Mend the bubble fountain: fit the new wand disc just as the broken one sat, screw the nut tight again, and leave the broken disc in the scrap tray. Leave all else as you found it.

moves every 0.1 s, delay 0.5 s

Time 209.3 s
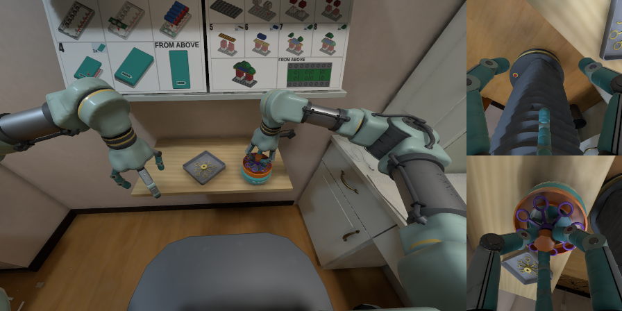C544 R525604357492598520467516407023t500482645i517510646m482510646e594554319 L438592320500600500531500595100t500558647i550471647m450471647e376544289 E497544

R500496506501510500500
R500496507501510500500
R500496506501510500500
R500497506500509500500
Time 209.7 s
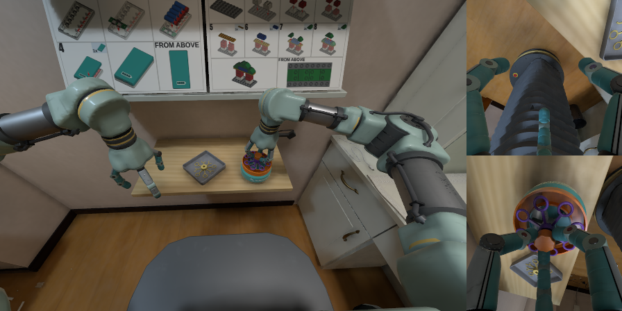C544 R525604359493598520457515411023t500482645i517510646m482510646e593553319 L438592320500600500531500595100t500558647i550471647m450471647e376544289 E497544

R500497505500508500500
R500497504500508500500
R499497503500507500500t500520490m528485482
R500498502500506500500
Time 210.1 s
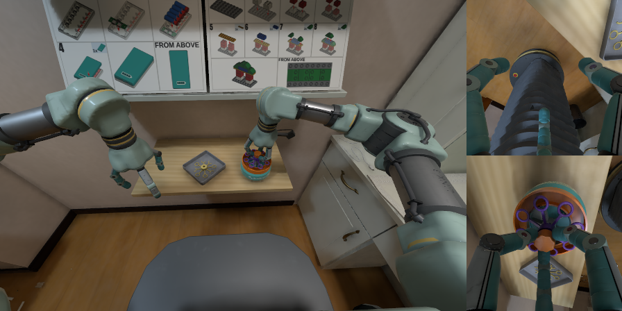C544 R525604362496598521448516416023t500482645i517510646m482510646e591552320 L438592320500600500531500595100t500558647i550471647m450471647e376544289 E497544

R500499502
R501500501501503500500i472485482
R500501500
R500503499t500519490i473486483m527486483
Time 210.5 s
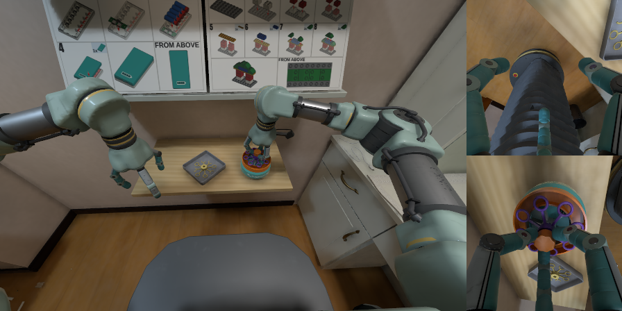C544 R525604364498598521439515422023t500482645i517510646m482510646e589551321 L438592320500600500531500595100t500558647i550471647m450471647e376544289 E497544

R500503498500501500500
Rt500518491
hold
Ri474486483
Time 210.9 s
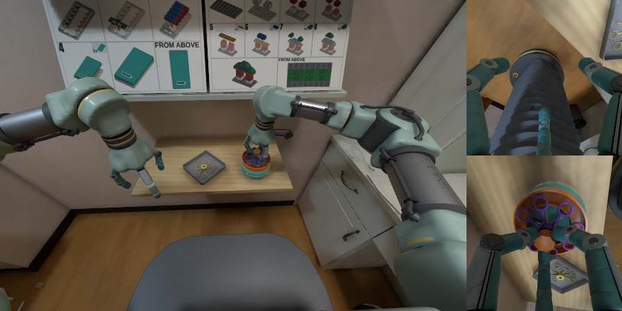C544 R525605365499598521436515425023t500482646i517510646m482510646e589551321 L438592320500600500531500595100t500558647i550471647m450471647e376544289 E497544

Rm526486484
hold
hold
hold
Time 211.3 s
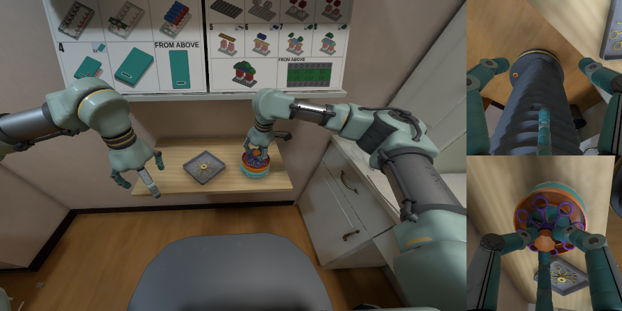C544 R525606365499598521435516426023t500482646i518510646m482510646e588552321 L438592320500600500531500595100t500558647i550471647m450471647e376544289 E497544

hold
R500498498
hold
hold
R500498498t500518491i474487484
R500499498
R500500498
hold
R500500498
hold
hold
R500497498
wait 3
R500497498
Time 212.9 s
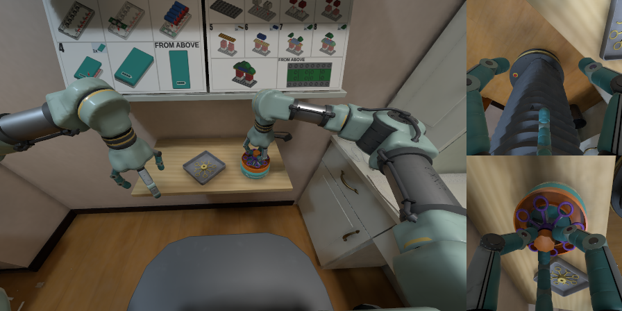C544 R525607365499598522435516426023t500482646i517510646m482510646e588552321 L438592320500600500531500595100t500558647i550471647m450471647e376544289 E497544

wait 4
R500499499t500509496i486493493m514493493
Rt500499500i499500500m501500500
Rt500499500i501501500m499501500
Rt500498500i502502500m498502500
Rt500498499i503502499m497502499
Rt500493499i507504500m493504500
Rt500491499i507504500
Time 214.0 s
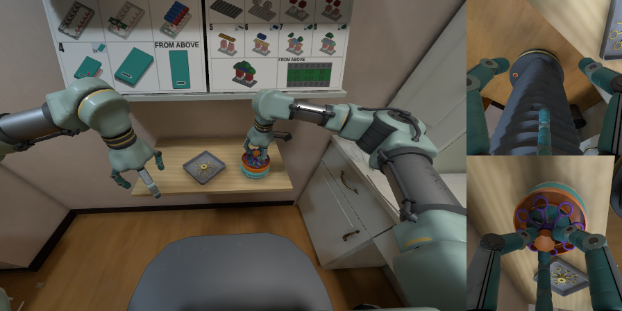C544 R525607365499598521435516426023t500482646i518510646m482510646e588552321 L438592320500600500531500595100t500558647i550471647m450471647e376544289 E497544

Rt500491500
Rt500496500m498502500
Rt500500501
hold
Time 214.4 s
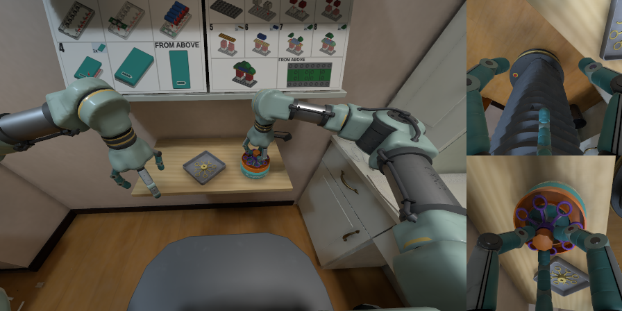C544 R524607365499598521435516426030t500477647i519512646m480511646e588552321 L438592320500600500531500595100t500558647i550471647m450471647e376544289 E497544

hold
hold
hold
R501493497t500499500i501500500m499500500
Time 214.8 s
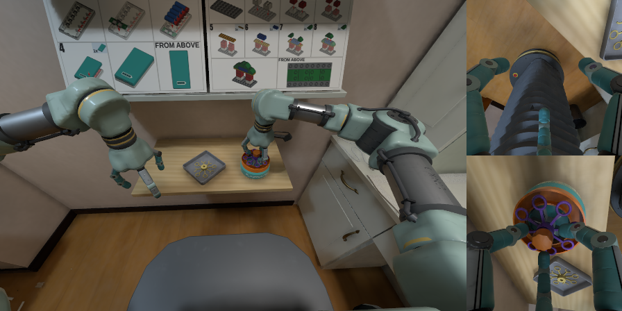C544 R524607365499598521435516426045t500469646i526515646m474515646e588552322 L438592320500600500531500595100t500558647i550471647m450471647e376544289 E497544

R501486495t500498500i502501500m498501500
R501478493
R502473491t500496500i503502500m497502500
R504470489i503502500m497502500
R508470485t500496500i503502500m497502500
R514472477t500493500i507504500m493504500
R519474469t500497500i503502500m497502500
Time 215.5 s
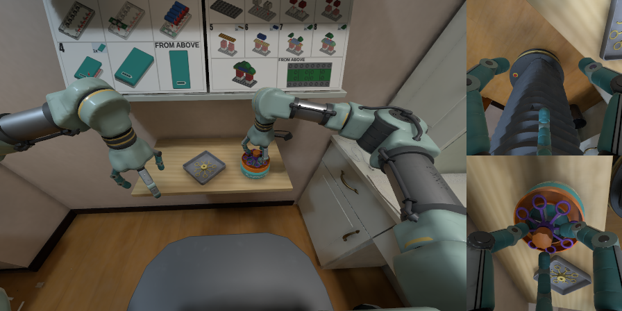C544 R524605364499598521435516426047t500468647i527516646m473516647e588551321 L438592320500600500531500595100t500558647i550471647m450471647e376544289 E497544

R523478463t500490500i509505500m491505500
R525482460t500497500i503502500m497502500
R525486460498500500500t500490500i509505500m491505500
R525488462497500500500t500497500i503502500m497502500
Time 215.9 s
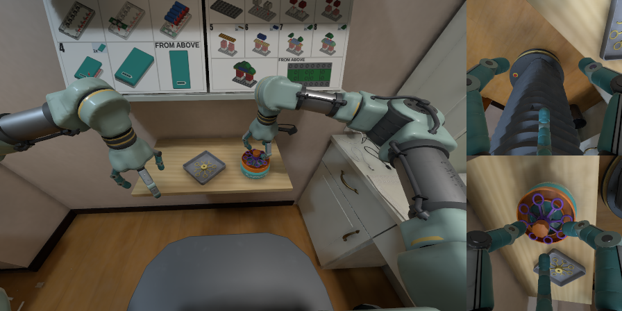C544 R526595360499598521435516426057t500463647i531518646m468518647e591543320 L438592320500600500531500595100t500558647i550471647m450471647e376544289 E497544

R524489465496500500500t500491500i509505500m492505500
R524490467494500500500t500497500i503502500m497502500
R522492469493500500500t500492500i507504500m493504500
R521493471493500500500t500497500i503502500m496502500
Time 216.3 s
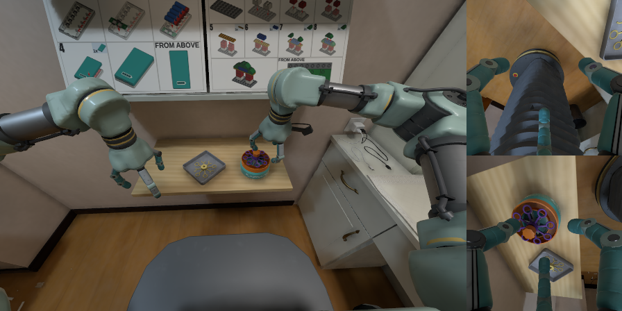C544 R532590351499598522435516426070t500456647i537522646m463522647e598539316 L438592320500600500531500595100t500558647i550471647m450471647e376544289 E497544

R519495473493500500500t500494500i505503500m495503500
R517497476493500499500i504502500m496502500
R514499479493500499500t500496500
R512500482493500499500
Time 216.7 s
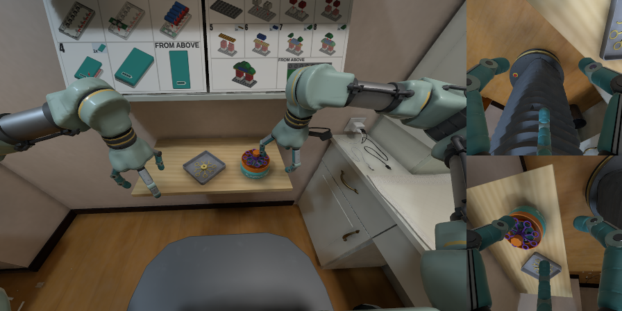C544 R540587340499598518435513425085t500449647i544525647m456526647e606535310 L438592320500600500531500595100t500558647i550471647m450471647e376544289 E497544

R508499487
hold
hold
hold
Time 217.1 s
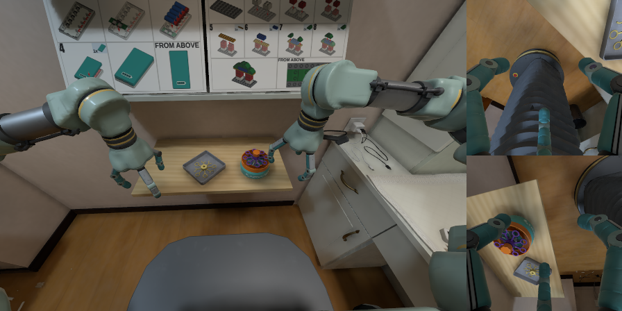C544 R545586332499599511435507425097t500443647i549528647m451528647e612533305 L438592320500600500531500595100t500558647i550471647m450471647e376544289 E497544

hold
hold
hold
R500499499
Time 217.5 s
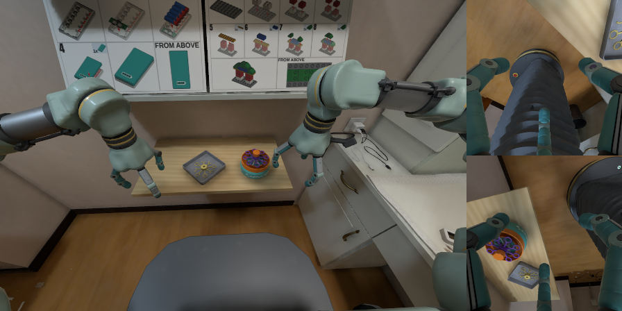C544 R548586328500600506435504424099t500442647i550529647m450529647e614532303 L438592320500600500531500595100t500558647i550471647m450471647e376544289 E497544

hold
hold
hold
hold
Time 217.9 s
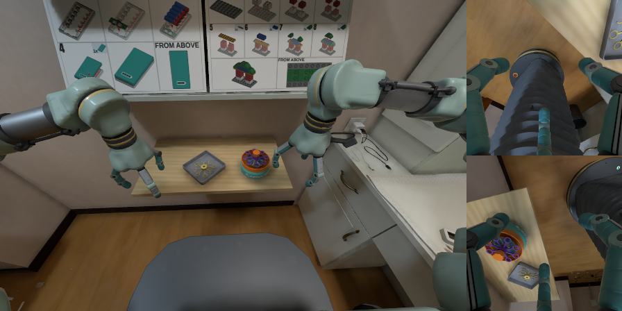C544 R548586328500600505435504424099t500442647i550529647m450529647e615532303 L438592320500600500531500595100t500558647i550471647m450471647e376544289 E497544

hold
hold
hold
hold
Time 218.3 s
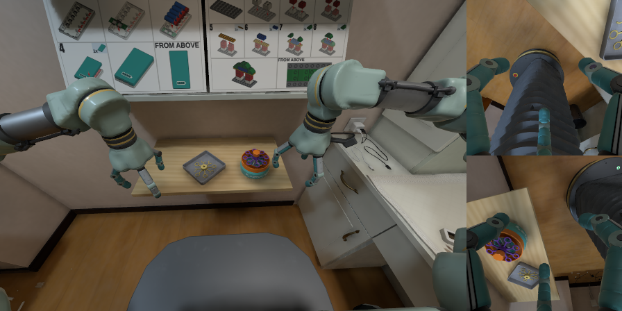C544 R548586328500600505435504424099t500442647i550529647m450529647e615532303 L438592320500600500531500595100t500558647i550471647m450471647e376544289 E497544

done
